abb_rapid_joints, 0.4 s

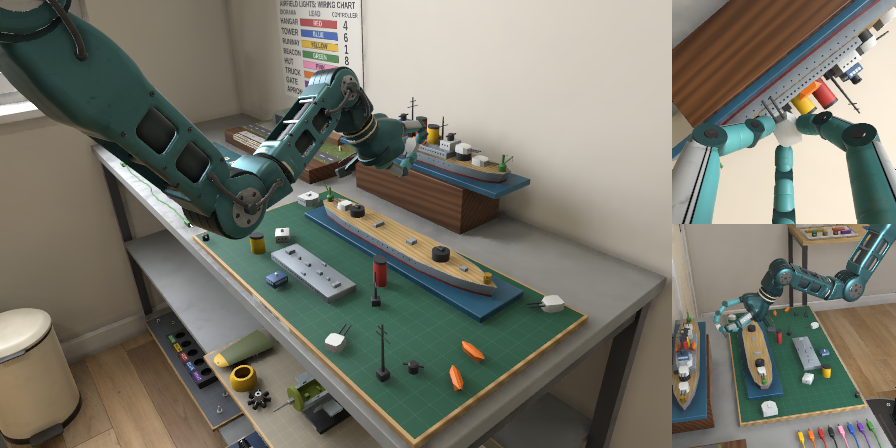R joints -17 29 90 -13 -89 -12, 695 160 177, 90 24 -36, 24 40 89, 25, tips 0 -19 152, 19 11 152, -19 11 152. Torso joints 691. Base. Camera 57 -527 491, 49 74 -46, 82 -57 -5
MoveAbsJ [-17.3,29.4,89.5,-13.0,-88.7,-12.2], vmax, fine, tool0;
g_MoveTo 25.1;
Set_thumb [0.0,-19.0,152.2];
Set_index [19.1,11.0,152.0];
Set_middle [-18.6,10.7,151.9];
Set_torso [690.9];
Set_base [0.0,0.0,0.0];

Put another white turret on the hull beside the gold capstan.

MoveAbsJ [-8.5,32.9,85.5,-21.3,-90.2,-67.6], vmax, fine, tool0;
g_MoveTo 10.1;
Set_thumb [0.0,-17.3,151.5];
Set_index [16.8,9.6,151.0];
Set_middle [-16.5,9.5,151.1];
